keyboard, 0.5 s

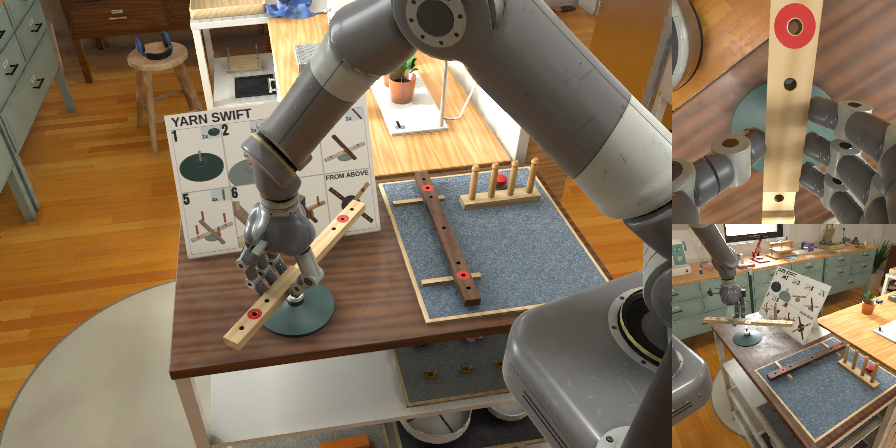R -119 767 774, -5 100 4, -86 -7 50, 24, tips 0 -24 174, 30 24 177, 0 23 177, -30 22 177. Base. Camera 885, -2 64 77, 100 4 0

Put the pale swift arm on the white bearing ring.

> a19 f14 s6 e2 x14
